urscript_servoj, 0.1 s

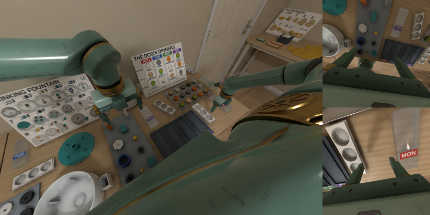R joints 32 91 -75 90 104 -51 12, 256 -585 52, 0 0 -100, 1 -100 0, 74. L joints 110 5 -101 102 -103 93 -113, 346 -45 309, 0 0 -100, 0 -100 0, 110. Torso joints 455. Base. Camera 94 -40 634, 50 -32 -80, -54 -84 0
servoj([0.5516, 1.5799, -1.3081, 1.5729, 1.8160, -0.8959, 0.2162]) # right
rq_move(83) # right
servoj([1.9155, 0.0824, -1.7620, 1.7838, -1.7911, 1.6170, -1.9792]) # left
rq_move(0) # left
set_torso([0.455])
set_base([0.000, 0.000, 0.0000])

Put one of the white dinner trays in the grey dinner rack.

servoj([0.5545, 1.5822, -1.3044, 1.5847, 1.8088, -0.9034, 0.2321]) # right
set_base([0.000, 0.000, -0.0003])
